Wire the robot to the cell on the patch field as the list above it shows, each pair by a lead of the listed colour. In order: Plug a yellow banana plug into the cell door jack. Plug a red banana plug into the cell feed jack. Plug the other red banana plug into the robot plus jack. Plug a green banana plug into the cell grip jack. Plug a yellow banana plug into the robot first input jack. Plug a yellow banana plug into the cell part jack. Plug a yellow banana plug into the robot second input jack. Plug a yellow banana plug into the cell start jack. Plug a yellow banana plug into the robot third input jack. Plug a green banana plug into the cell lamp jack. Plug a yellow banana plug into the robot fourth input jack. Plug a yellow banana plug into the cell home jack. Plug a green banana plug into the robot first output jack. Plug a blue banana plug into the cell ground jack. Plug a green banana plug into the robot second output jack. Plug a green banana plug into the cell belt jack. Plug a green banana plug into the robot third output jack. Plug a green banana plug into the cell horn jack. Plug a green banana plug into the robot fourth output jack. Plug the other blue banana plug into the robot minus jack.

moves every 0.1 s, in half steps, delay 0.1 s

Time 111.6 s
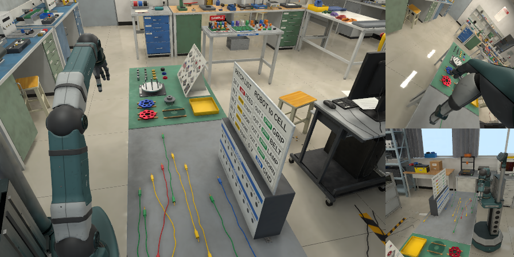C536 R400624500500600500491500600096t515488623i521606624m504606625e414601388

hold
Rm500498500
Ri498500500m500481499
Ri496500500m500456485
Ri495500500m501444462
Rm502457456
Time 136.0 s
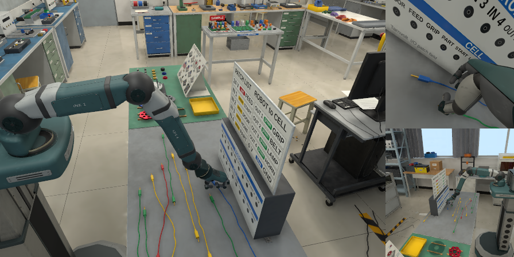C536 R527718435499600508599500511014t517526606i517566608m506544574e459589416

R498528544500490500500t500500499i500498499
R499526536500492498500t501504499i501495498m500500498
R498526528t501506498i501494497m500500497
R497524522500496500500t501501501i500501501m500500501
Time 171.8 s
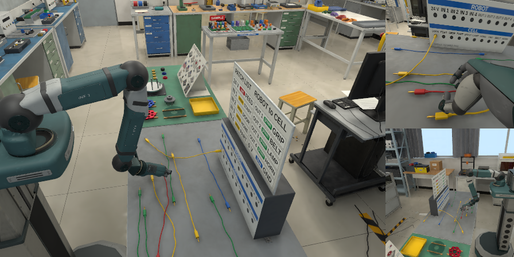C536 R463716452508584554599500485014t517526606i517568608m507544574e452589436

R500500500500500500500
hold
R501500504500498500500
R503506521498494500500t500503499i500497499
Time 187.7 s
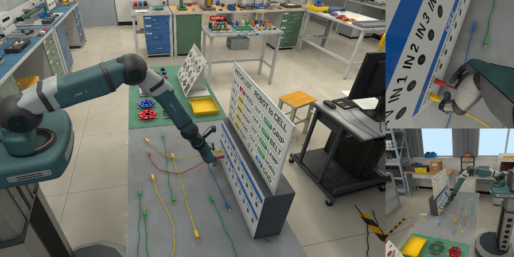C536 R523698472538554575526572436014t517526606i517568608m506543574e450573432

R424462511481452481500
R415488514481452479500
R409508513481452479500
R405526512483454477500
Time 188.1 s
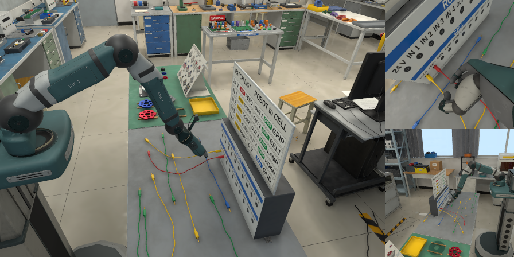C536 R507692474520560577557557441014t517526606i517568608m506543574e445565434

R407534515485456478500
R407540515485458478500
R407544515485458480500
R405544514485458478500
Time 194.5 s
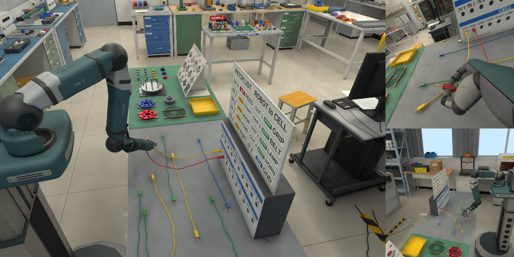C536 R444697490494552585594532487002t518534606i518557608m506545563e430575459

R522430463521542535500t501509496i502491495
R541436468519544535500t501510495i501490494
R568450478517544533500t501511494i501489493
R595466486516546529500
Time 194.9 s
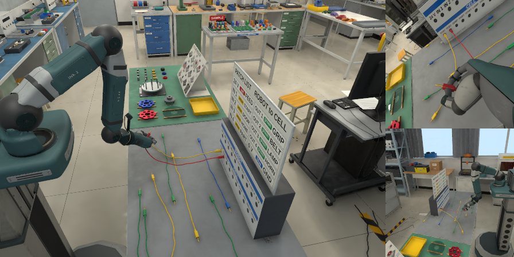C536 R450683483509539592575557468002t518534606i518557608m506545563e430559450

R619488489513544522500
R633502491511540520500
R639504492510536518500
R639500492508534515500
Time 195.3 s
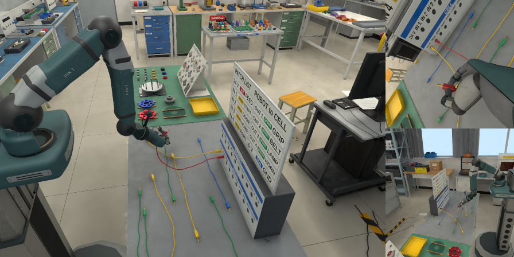C536 R475680481530533589553572455002t518534606i518557608m506545563e435557442

R638500494508532513500
R636504498508530513500
R627510501506524511500
R613514502505518509500
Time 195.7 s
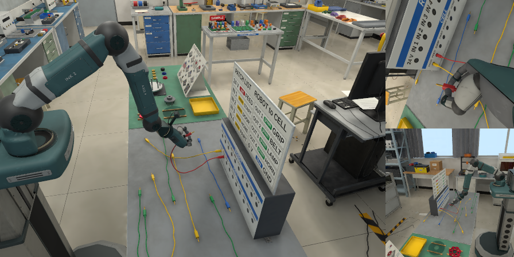C536 R503681482546531583535579450002t518534606i518557608m506545563e441561437

R598518504501514506500
R586520507499508504500
R566520508500506502500
R546516507
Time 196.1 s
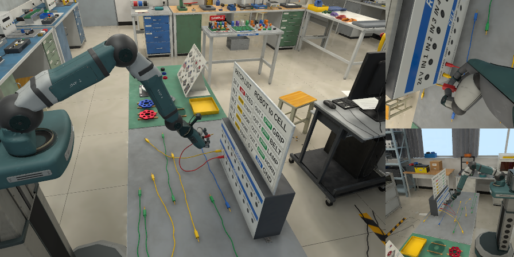C536 R522684483551533579528581449002t518534606i518557608m506545563e446570436

R526510504
R512506502t501508496i502492495
Rt501505498i501494497
R502500498
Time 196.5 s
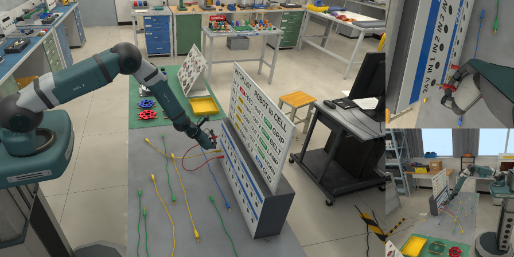C536 R527687484552532579527581448002t518534606i519557608m506545563e447573437

hold
hold
hold
R502500502
R506500503500502502500t500506497i501493496
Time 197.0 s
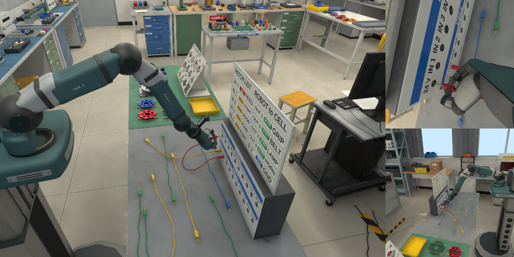C536 R527686484552532579527581448002t518534606i518557608m506545563e448573436

R508502503t501507497
R506506503
R505508505
R505506505
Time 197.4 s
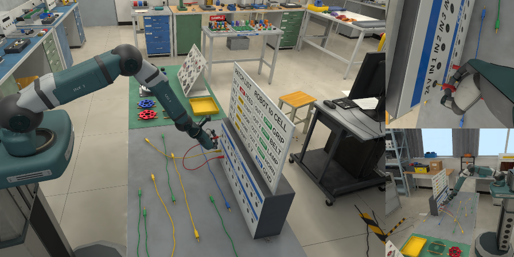C536 R528688485552533579526582448002t518534606i518557608m506545563e448575437

R506502503500500498500
R506502501500500500500
R504498501497500508500
R504492501491502517500
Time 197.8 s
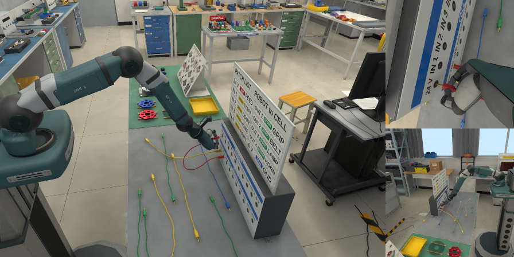C536 R529688486552534578525581448002t518534606i518557608m506545563e448576437

R504488501489502523500
R504488501489500523500i502492496
R502490500489500521500
R502492500491500517500t501508496i502491495
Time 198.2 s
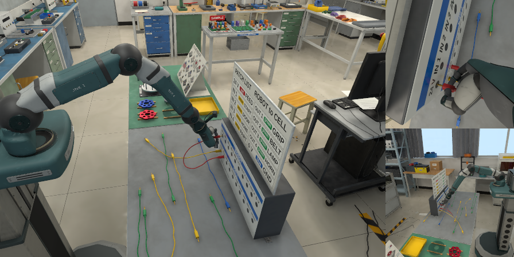C536 R530686486546548575512580441002t518534607i519557608m506545563e448574437

R502496500495500509500t500510495i501490494
R502498500497500504500t501511494i502489493
Rt501510495i502490494
Rt501507497i501493496
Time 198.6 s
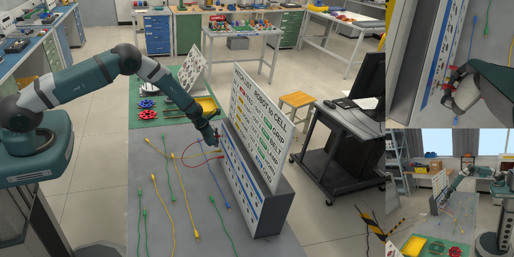C536 R530686485544552573508579439001t519535606i522557608m506545563e448574436

Rt501508496i498491495
R500498500t501507497i500492496
R504496501500502500500t501508496
R510492503500504502500i501492495
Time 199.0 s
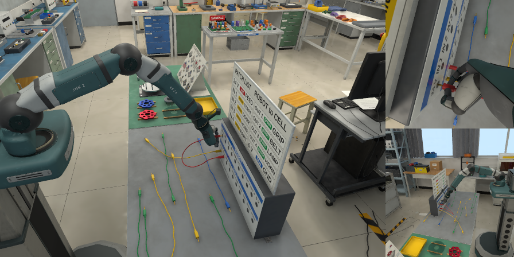C536 R530686486544552573508579439001t518534606i520557608m506545563e448574436

R513492506499504504500t501509496i501491495
R517494507t501510495i501489494
R519496507500502500500t502512494i502487492
R519494507t502513493i502485491
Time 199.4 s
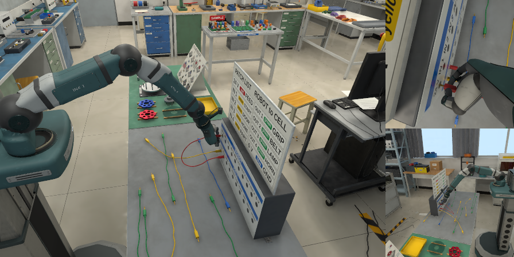C536 R532685486545553572505579439002t517535606i518558609m506545563e448575437

R518496505t503515492i504484490
R518496503t503516491i504482489
R518498503
R516500504
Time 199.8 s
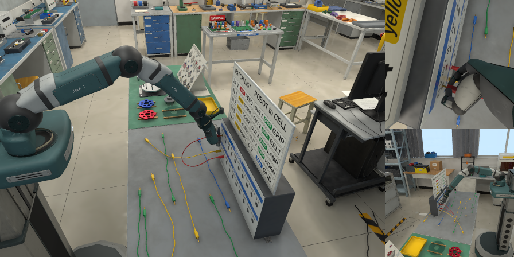C536 R533685486545553572505579439001t517535606i518558609m506545563e448576436

Rt504516491i504482488
R507498507
hold
R507494505
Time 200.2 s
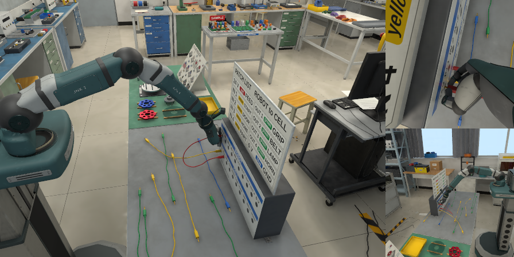C536 R534686486545553572505579439001t517535606i518558609m506545563e449577437

R502496502
R496496501
R494496501
hold
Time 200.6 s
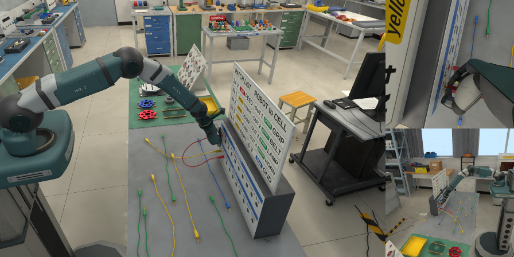C536 R534685486545552572505579439001t518535606i518558609m506545563e449576437

hold
hold
R498498500t502514492i503484489
Rt501507497i502492496
Rt500499500i499500500
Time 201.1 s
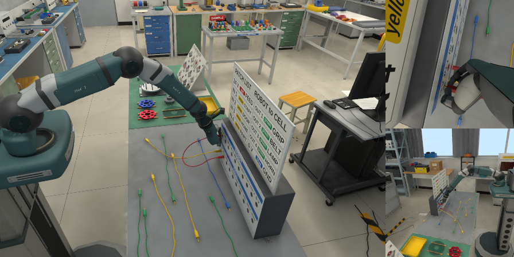C536 R534686487545552572505579439001t519536606i519558609m506545563e448576437

Rt499497500i499503500
Rt500495500i499505500
Rt499493501i499506499m500499504
Rt499497500i499504498m500498507
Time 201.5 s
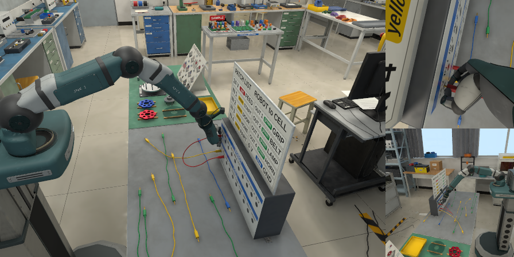C536 R533685487545552572506579439006t518532606i518563609m506545563e448576437

Rm500499509
Ri500499499
Rm500501505
R500500500
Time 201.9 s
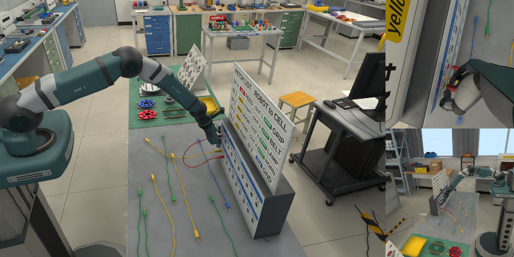C536 R533685487545552572506579439009t518530606i517565608m506543571e448576437

R496502499502502498500m500501504
R492504499505506497500m500501504
R488506500507508497500m500501504
R488504500507508497500
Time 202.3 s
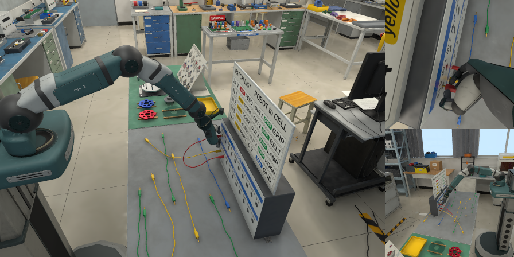C536 R532685486547550572505581441009t517530606i518564608m506544574e448575437

R490502501505504497500
R494502499502502498500m499500501
R498500500
Rm499499500
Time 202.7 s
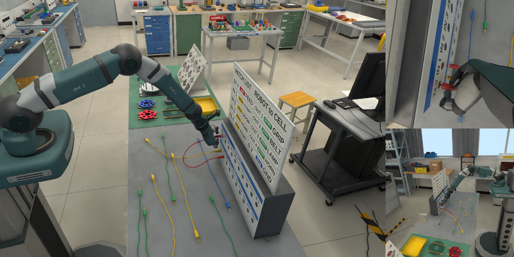C536 R531686486550547573505582443009t517530606i518564608m506544576e448574437

Rm500499499
Rt500505500i500495500
Rm501500498
hold
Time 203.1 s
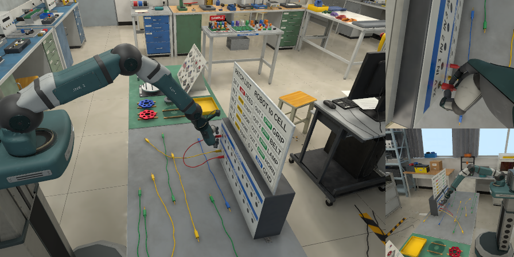C536 R531686486550547572504582443004t517534606i518561608m506543575e448574437

Ri501495500
Rt500497500i500499500
Rt501504497i502493496m500500498
Rt502512493i503487492m500500497
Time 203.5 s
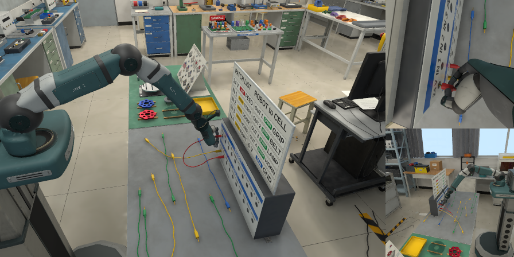C536 R531686486550547572504582443002t518534606i518559608m507543574e448574437

Rt502516491i503484490m500500497
Rm500500497
Ri498485491m500500497
R502498500t502515492m500500497
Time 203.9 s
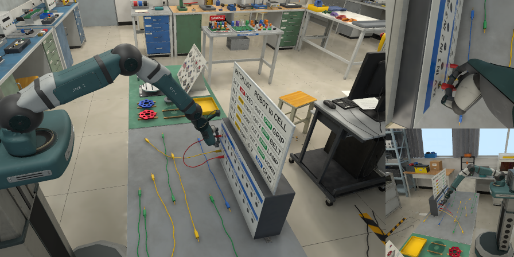C536 R531686486550547572504582443001t517535606i520558608m507544570e447574437

R506498501i502484490m500500497
R512496504m500500497
R519494507
R523492507m500500497
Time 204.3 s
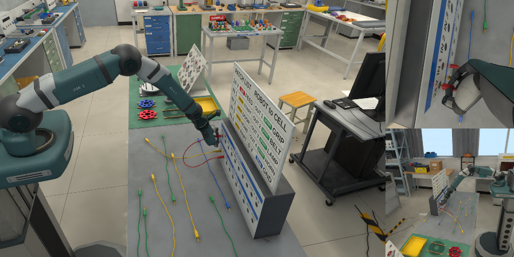C536 R531686486550548572504582443001t516536605i518559608m507544566e448575437

R525494506
R524496503500502498500
R520498503m500501498
R514500504
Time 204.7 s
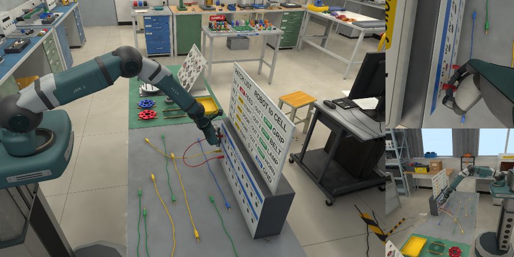C536 R534686487550548572504582443001t515536605i518559608m507544564e448576437

R513500508
hold
R515498508
R513498506
R506498503500500498500
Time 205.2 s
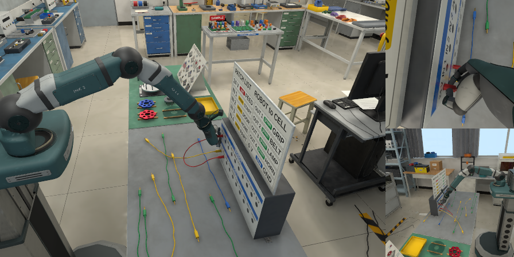C536 R534686487550548572504582443001t515536605i518559608m507545563e448577437

R500500500
R498500500
hold
hold
Rt503510495i502489494
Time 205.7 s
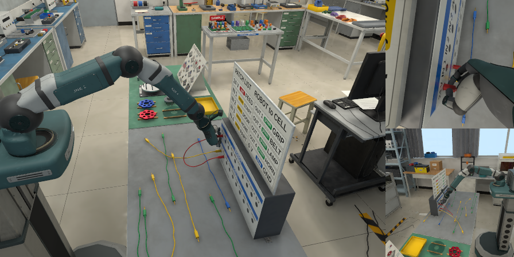C536 R534686486551547572504582443001t516536605i519559608m507545563e448576437

Rt501502499i501497499
Rt500498500i500501500
Rt499496501i499504500
Rt500493500i499508499m500500501
Rt500491502i498510499m500499505
Rt501494501i499506499m500498507
R500500500t501497500i499502500m500498508
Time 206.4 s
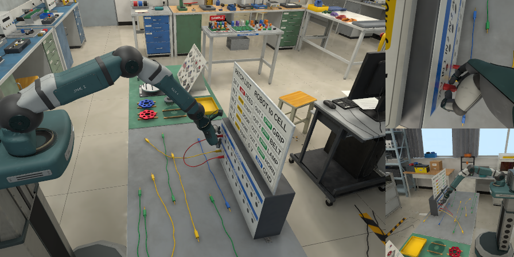C536 R534686487551547572504582443013t515528606i517568608m507544566e448576437

R496496497i500499500m500500506
R481482491503500496500m500501504
R462470482501496492500t501500500
R444464471496486489500m500500502
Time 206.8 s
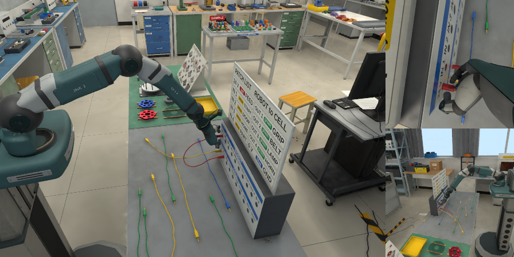C536 R531683486551546573506583444014t516526606i517568608m507543573e447570436

R427468461488474488500
R412478455480462487500
R402488449472452486500
R403496443468446483500
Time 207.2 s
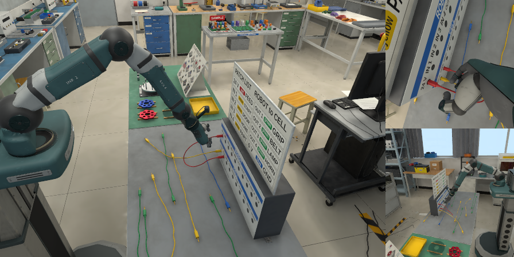C536 R515678477540549577525575439014t517526606i517568608m507543574e441556432

R418504437464444483500
R446520427462446482500
R477534420464450483500
R506544418466458483500
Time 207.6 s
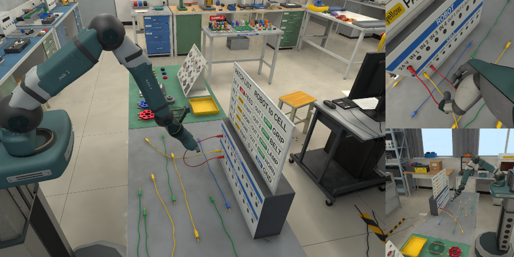C536 R500681463518565574557554439014t517526606i517568608m507543574e441552426

R526548419468464483500
R536550418470468485500
R538552421470468487500
R538552423468468487500
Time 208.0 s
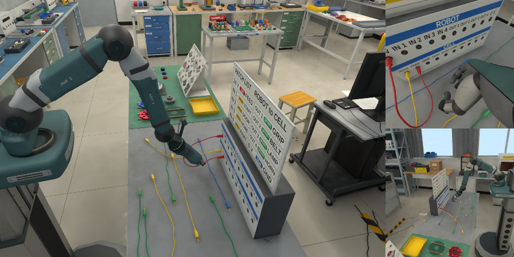C536 R504691447508579561577534446014t517526606i517568608m507543574e449560418

R535552424468466487500
R534550422467466489500
R532548420467466489500
R534548420465466491500
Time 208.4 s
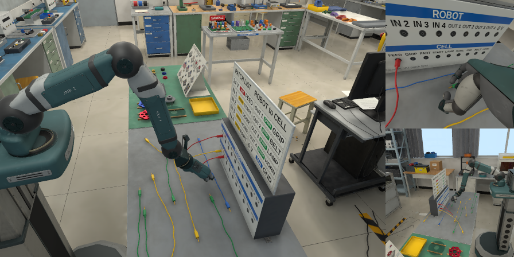C536 R511702431502590543590516460014t517526606i517568608m507543575e455569411

R536552418465466491500
R534552420465466493500
R527548425467468493500
R523536441475474494500
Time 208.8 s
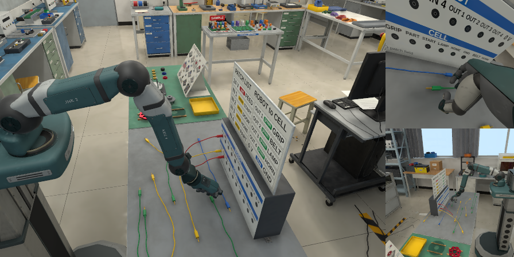C536 R518713414500598520598504481014t517526606i517568608m507543575e459579403

R516524460482484495500
R509512479490492499500
hold
hold
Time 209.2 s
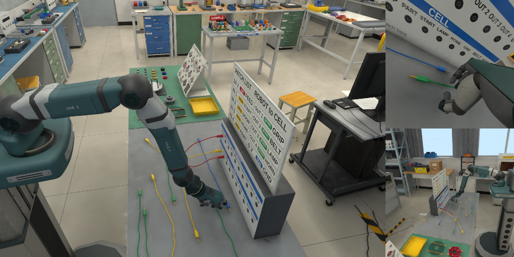C536 R521717407500600509600500492014t517526606i517568608m507543575e460583400

hold
R503508521500498500500t500501500i500499500
R508518542502494498500t500503499i500497499m500500498
R509526552502492500500t500501500i500499500m499500500
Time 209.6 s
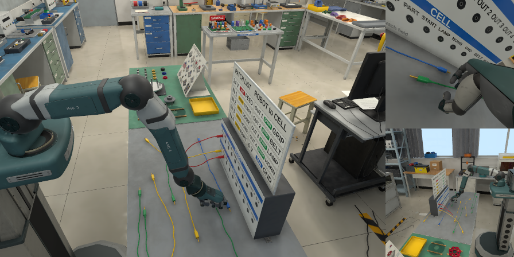C536 R522719411500600509600500494013t517527606i517567607m507543574e460585402

R509524550500492500500t500503499i500497499m500500498
R506522541500492500500t500499501i500501501m500500501
R505522533500494498500
R504522527500496498500
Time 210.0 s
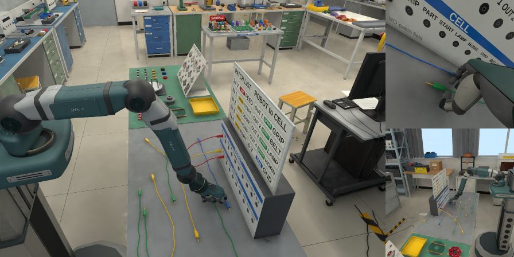C536 R523724419500600509600500499012t517528606i517566608m506543574e461591407

R505522523500496500500
R502514512
hold
hold
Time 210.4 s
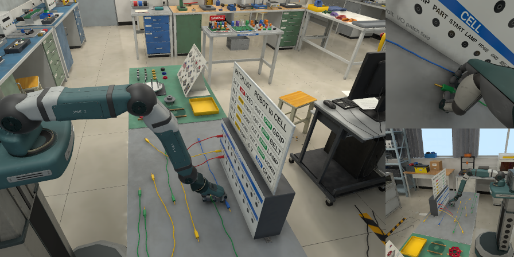C536 R524727422500600509600500501013t517527607i517567608m506543574e461594409

hold
Rt500505500i500495500
hold
Ri501495500
Ri500496500
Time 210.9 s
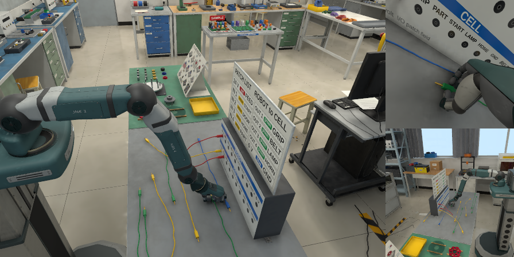C536 R524727422500600509600500501006t517532607i518562608m506543574e461594409

hold
Rt500498500i500499500
Rt501500499i501497498m500500499
Rt500502500i500500499m500501500
